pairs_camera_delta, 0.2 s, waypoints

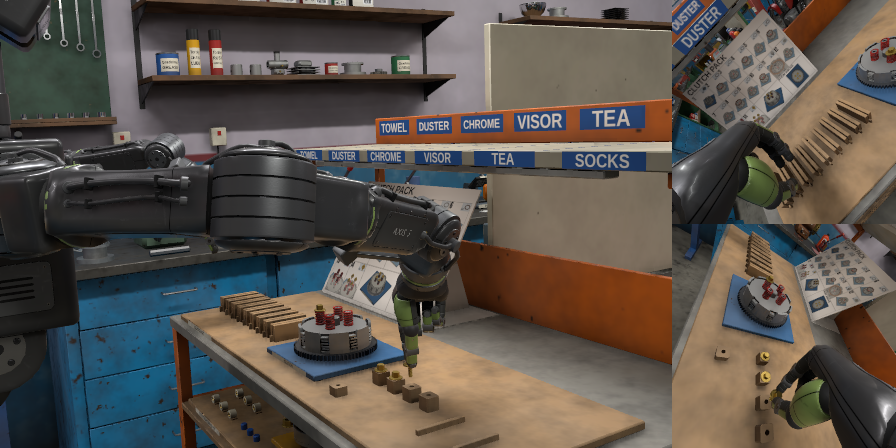R 105 185 977, 5 99 14, -1 -14 99, 0, tips 15 36 124, 16 56 126, 7 44 67, -9 40 59, -21 39 54. L -230 46 1415, 3 99 12, -97 6 -25, 21, tips 15 -29 125, 24 -65 126, 6 -64 125, -10 -41 66, -21 -39 59. Base. Camera 398, -5 -99 -14

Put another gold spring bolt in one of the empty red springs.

R: position x=-14 y=-24 z=+25 rotation rx=-0.4 ry=-8.2 rz=-1.1 grip=+1 thumb thumb_x=+0 thumb_y=+7 thumb_z=-2 index index_x=+1 index_y=-7 index_z=-2 middle middle_x=+0 middle_y=+0 middle_z=-2 ring ring_x=-1 ring_y=+1 ring_z=-1 little little_x=+0 little_y=+0 little_z=-1 | L: position x=+0 y=+0 z=+0 thumb thumb_x=+0 thumb_y=+0 thumb_z=+0 index index_x=+0 index_y=+1 index_z=+0 middle middle_x=+0 middle_y=+0 middle_z=+0 ring ring_x=+0 ring_y=+0 ring_z=+0 little little_x=+0 little_y=+0 little_z=+0 | base forward=+0 left=+0 turn_left=+0.0
